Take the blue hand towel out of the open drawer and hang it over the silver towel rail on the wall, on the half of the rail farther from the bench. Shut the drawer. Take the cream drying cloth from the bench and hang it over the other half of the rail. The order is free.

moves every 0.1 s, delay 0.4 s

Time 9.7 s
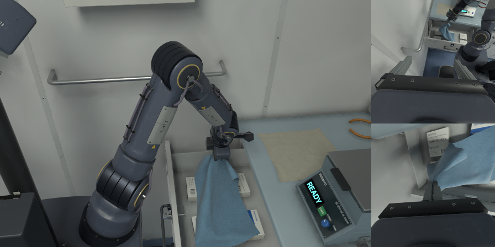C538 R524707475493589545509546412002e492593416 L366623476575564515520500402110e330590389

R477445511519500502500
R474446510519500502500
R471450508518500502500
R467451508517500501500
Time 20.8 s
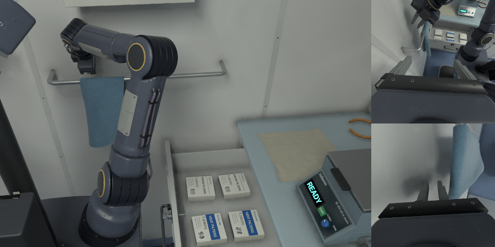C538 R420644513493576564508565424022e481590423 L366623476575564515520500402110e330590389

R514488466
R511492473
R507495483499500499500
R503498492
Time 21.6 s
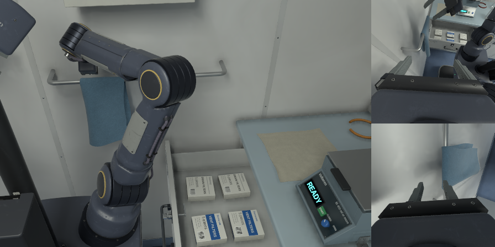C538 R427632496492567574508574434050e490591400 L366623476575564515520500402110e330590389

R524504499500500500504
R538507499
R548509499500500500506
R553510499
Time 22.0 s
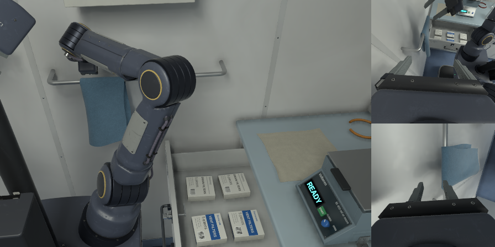C538 R428633496492567574508574433050e490591399 L366623476575564515520500402110e330590389

R555511499500500500503
R555513499
R553515499499500500503
R551521497497501499500
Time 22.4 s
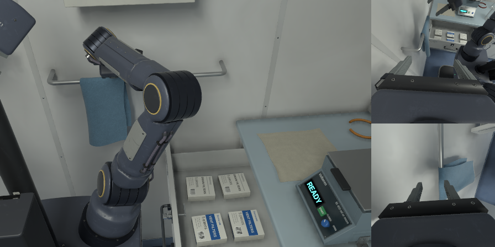C538 R446636496492567574508574433056e493594386 L366623476575564515520500402110e330590389

R548529495494501498500
R539539492492501496500
R530547490489501495500
R519553488486502495500
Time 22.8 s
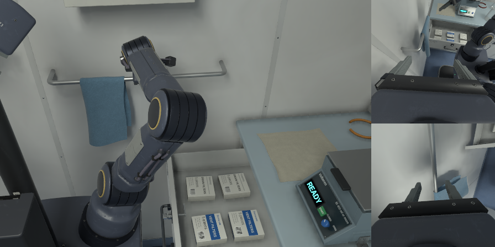C538 R469643496492568572508573432062e496597378 L366623476575564515520500402110e330590389

R510555487485502495503
R502556485485502494500
R496555484484502494500
R492555485484502494500
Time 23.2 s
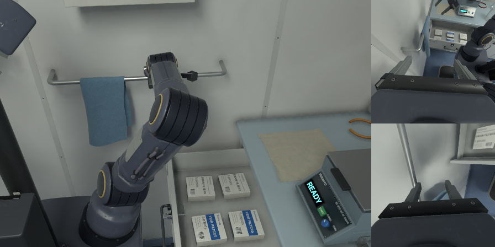C538 R482662492497579561510561422062e495596381 L366623476575564515520500402110e330590389

R490555485484502494500
R489554485484502494500
R489554484484502494500
R489554484485502494500
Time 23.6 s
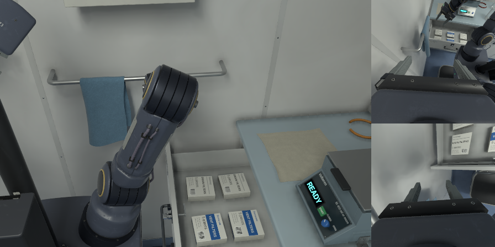C538 R482686486506591542512541410065e490591396 L366623476575564515520500402110e330590389

R490552485486501494500
R491554486487501494500
R494553489490502493500
R497555492493501491500
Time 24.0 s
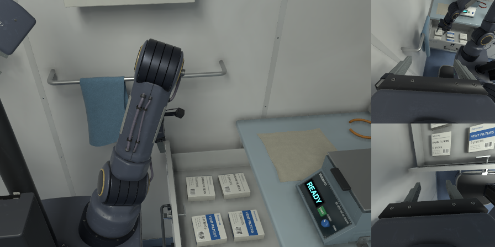C538 R476712479516597517512515402065e483591422 L366623476575564515520500402110e330590389

R500554495497500490500
R503548498500500491500e425545550
R507541499501500491500e421548536
R515526501501500492500e438541520
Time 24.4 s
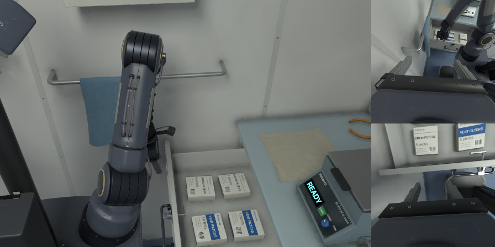C538 R474732476526597504511501401065e467601452 L366623476575564515520500402110e330590389

R522513502501500494500
R527504503501500495500
R531501502501500494500
R541501503501501492500
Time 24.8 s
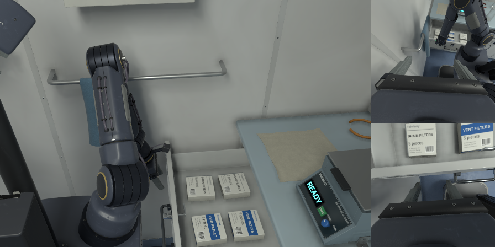C538 R479750476539592504511500401065e438619468 L366623476575564515520500402110e330590389

R548500504501500491500
R554500505501500490500
R556500506502500490500
R556500506502500490500
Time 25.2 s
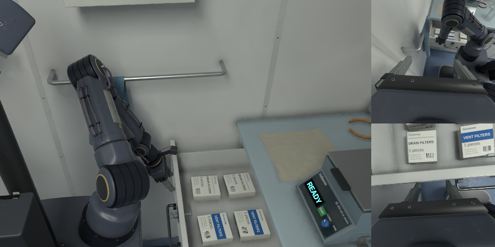C538 R490751477546589505511500401065e424632470 L366623476575564515520500402110e330590389

R556500505501500490500
R556500505501500490500
R555500505501500490500
R553500505501500492500
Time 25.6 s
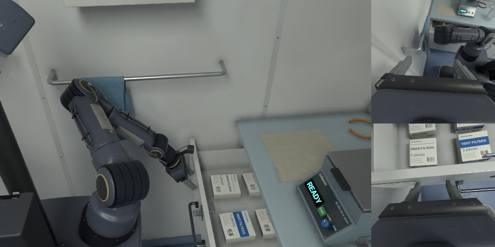C538 R513751480557582507511500401065e417655475 L366623476575564515520500402110e330590389

R550500504501500494500
R547499504501500496500
R545499504
R540499503
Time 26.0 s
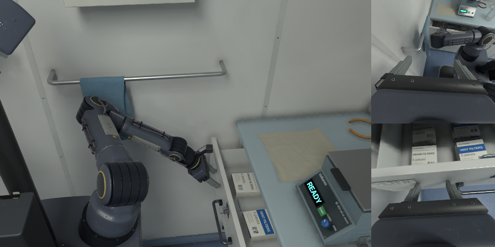C538 R538752482568573507511500401065e426673481 L366623476575564515520500402110e330590389

R535499503
R526499502
R519499501
R515499501
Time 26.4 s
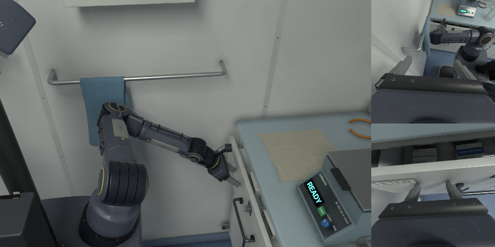C538 R554751484570571508511500401065e441679485 L366623476575564515520500402110e330590389

R514499501
R508500500
R501501500
hold
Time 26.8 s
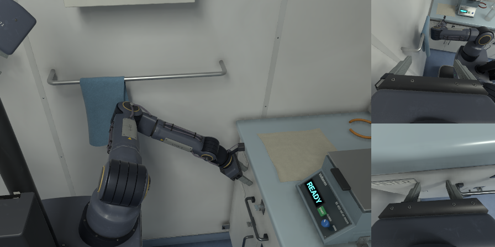C538 R563751485570571508511500401065e450679486 L366623476575564515520500402110e330590389

R500499499
hold
hold
R491493498
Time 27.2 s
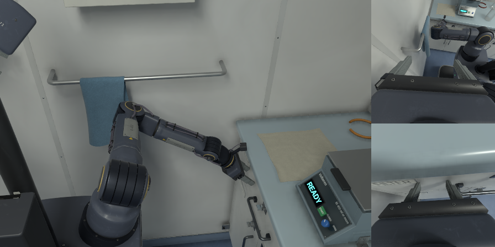C538 R563751485570571508511500401065e450679486 L366623476575564515520500402110e330590389

R481485497
R472474495
R470466493
R475458489500500501500
R485453486500500502500
R493450484
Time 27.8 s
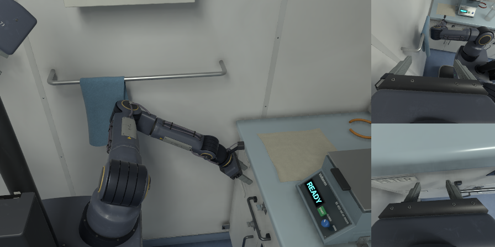C538 R558747484570571508511500401065e443674486 L366623476575564515520500402110e330590389

R499448484499501502500e499454492
R504450484499501503500e505458492
R511452483499500504500e514459492
R521456484500500506500e527463494
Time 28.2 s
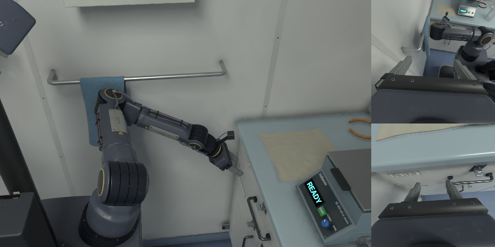C538 R549729480569572508512500401065e436657483 L366623476575564515520500402110e330590389

R530463485499500508500e540471496
R539471487499500510500e550479498
R545479488499500510500e558486498
R548485490499499510500e563493496
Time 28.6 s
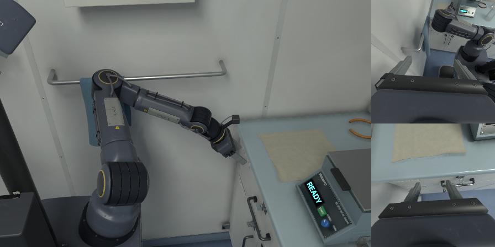C538 R551709474565575507512500401065e442639480 L366623476575564515520500402110e330590389

R549488491499499511500e564498493
R547490491499500511500
R544490492499500509500
R536492493499500507500
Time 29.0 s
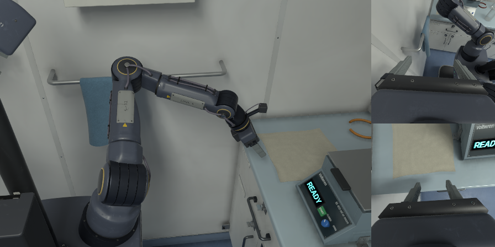C538 R568698469554584506512500401065e465633479 L366623476575564515520500402110e330590389

R524494496500499505500
R513496498
hold
R499499499500500500500
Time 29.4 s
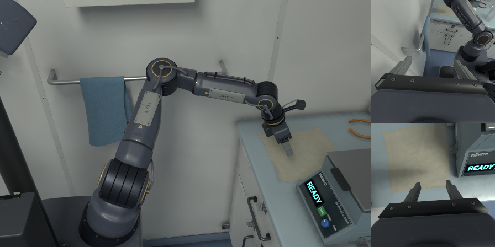C538 R588694465541591504512499401065e489634473 L367623476575564515520500402110e330590389

hold
hold
hold
hold
